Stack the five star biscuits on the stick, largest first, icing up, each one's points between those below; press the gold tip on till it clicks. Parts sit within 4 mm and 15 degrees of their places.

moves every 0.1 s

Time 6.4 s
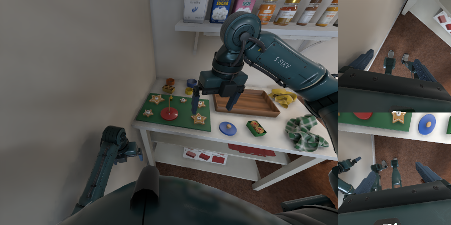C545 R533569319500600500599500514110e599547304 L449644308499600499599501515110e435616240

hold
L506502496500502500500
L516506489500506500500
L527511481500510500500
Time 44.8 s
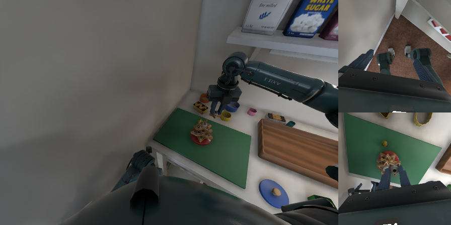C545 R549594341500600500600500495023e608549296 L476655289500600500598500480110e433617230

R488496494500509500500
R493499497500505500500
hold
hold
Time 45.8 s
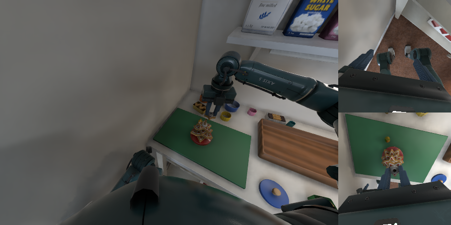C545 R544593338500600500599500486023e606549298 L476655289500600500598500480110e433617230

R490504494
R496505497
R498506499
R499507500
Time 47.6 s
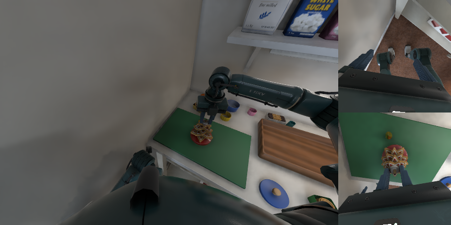C545 R540605336500600500599500486033e605553298 L476655289500600500598500480110e433617230

hold
hold
hold
R500490501
R501481503500501500500
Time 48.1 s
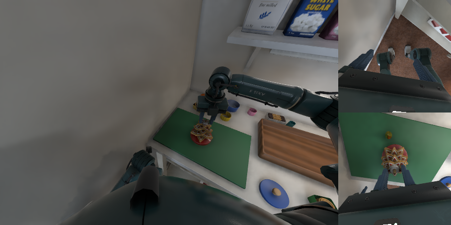C545 R540605336500600500599500487036e605553298 L476655289500600500598500480110e433617230

R501486512500506500500
R502500521500511500504
R503517527500515500500
R504529529500516500500
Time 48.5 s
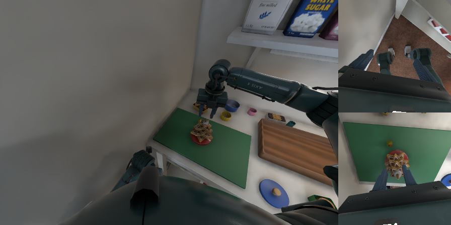C545 R541601342500600500597500476040e602552301 L476655289500600500598500480110e433617230

R504534529500515500500
R504533528500515500500
R503528523501512500500
R502521517501509500503
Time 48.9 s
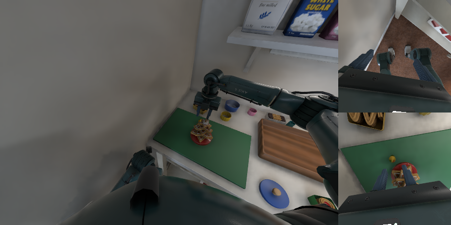C545 R543616355500600499588499453040e597557303 L476655289500600500598500480110e433617230

R501512509
R500504503501502500494
R500500501
hold
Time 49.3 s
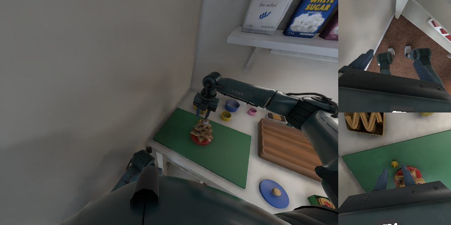C545 R543619357500600500586500449037e595559304 L476655289500600500598500480110e433617230

hold
hold
R499512500
R499523500499499501500
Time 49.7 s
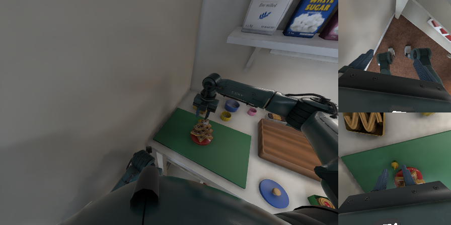C545 R543622358500600500586500450037e595559304 L476655289500600500598500480110e433617230

R500526500
R500521501500500500463
R500513500
R500506500
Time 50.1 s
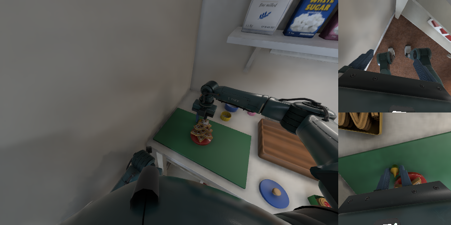C545 R543629358500600500587500450023e594563304 L476655289500600500598500480110e433617230

hold
hold
hold
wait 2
R500490499
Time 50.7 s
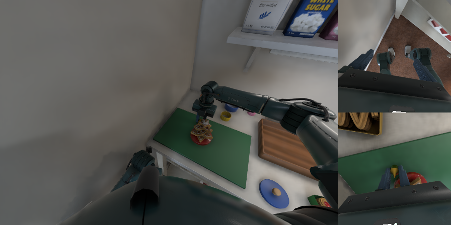C545 R543629358500600500587500450022e594563304 L476655289500600500598500480110e433617230

R500477499
R500463498
R499457494
R499454489
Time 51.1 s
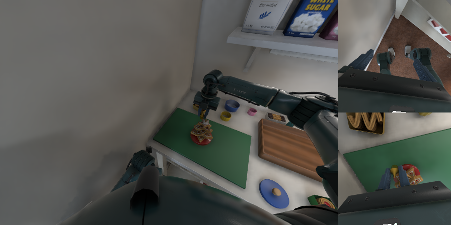C545 R543614356500600500586500450022e596558304 L476655289500600500598500480110e433617230

R499454484
R498457479
R497461476
R497471476
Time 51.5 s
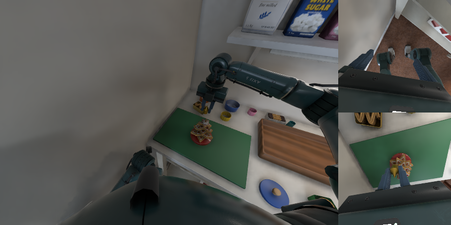C545 R542598348500600500586500450022e601551302 L476655289500600500598500480110e433617230

R498482480
R499492488
hold
hold
hold
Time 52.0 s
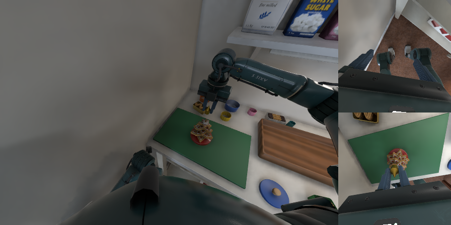C545 R542593343500600500586500450022e603550301 L476655289500600500598500480110e433617230

hold
R498502491
R497503483
R497503483
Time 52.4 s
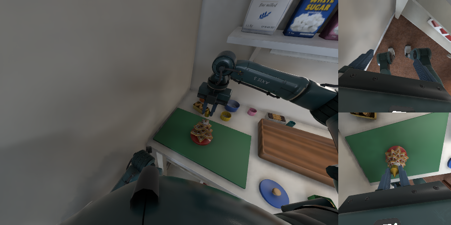C545 R541594338500600500586500450022e604550300 L476655289500600500598500480110e433617230

R498504489
R499506495
R500507498
R500507500
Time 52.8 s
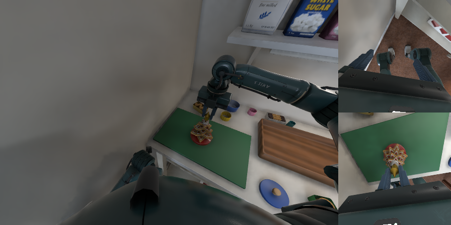C545 R540596336500600500586500450022e604551299 L476655289500600500598500480110e433617230

R500507500
hold
hold
hold
R500504500
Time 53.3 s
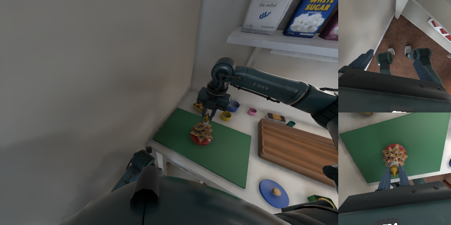C545 R540597336500600500586500450022e605552299 L476655289500600500598500480110e433617230

R500508500
R500509500
R500508500
R499508500
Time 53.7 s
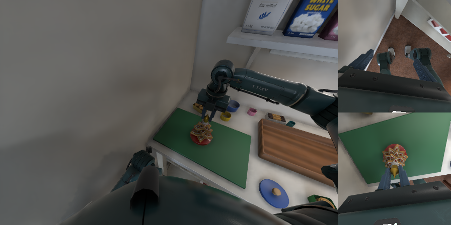C545 R540599336500600500586500450022e605552299 L476655289500600500598500480110e433617230

R499507500
R499506500
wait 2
R500502500
R500499500
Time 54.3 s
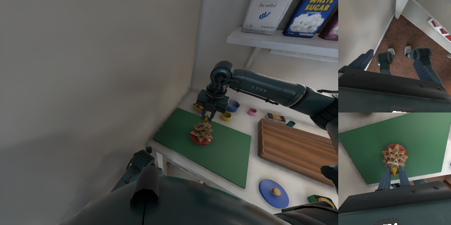C545 R540600336500600500586500450022e605553299 L476655289500600500598500480110e433617230

R500497500
R499495500
hold
hold
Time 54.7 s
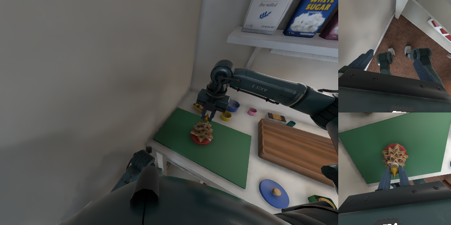C545 R540599336500600499586500450022e604552299 L476655289500600500598500480110e433617230

hold
R500500500
R500502500501500500522
R500502500
hold
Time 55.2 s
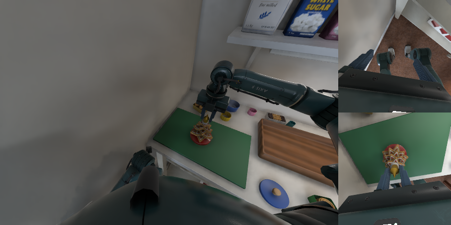C545 R540600336500600500586500450031e605553298 L476655289500600500598500480110e433617230

hold
hold
hold
R500499500499500500504
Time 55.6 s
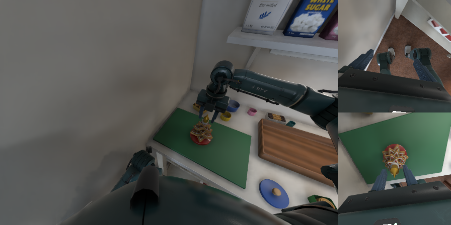C545 R540600336500600500586500450044e605553298 L476655289500600500598500480110e433617230

R500489500e501492501
R501476500500500500507
R504463499
R509457498500500500507
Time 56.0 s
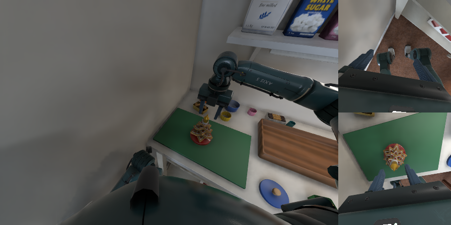C545 R541591336500600500586500450055e605548299 L476655289500600500598500480110e433617230

R521462496
R533472494500500500504
R534482494
R528488495
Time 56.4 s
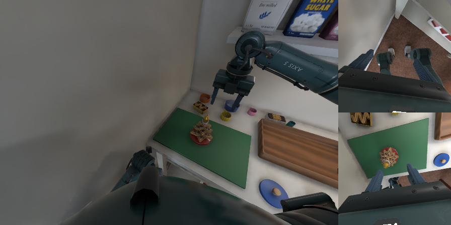C545 R552578334499600500586501450066e612543293 L476655289500600500598500480110e433617230

R515494497
hold
hold
hold
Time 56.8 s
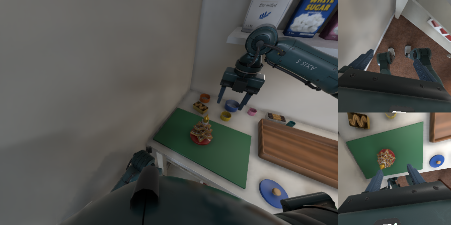C545 R556576333499600500586501450066e614543290 L476655289500600500598500480110e433617230

hold
hold
hold
hold
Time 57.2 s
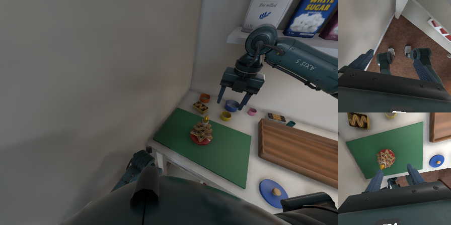C545 R556576333499600500586501450066e614543290 L476655289500600500598500480110e433617230

hold
hold
hold
hold
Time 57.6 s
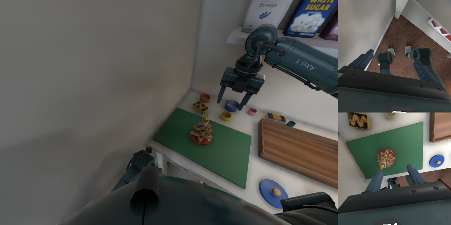C545 R556576333499600500586501450066e614543290 L476655289500600500598500480110e433617230

done
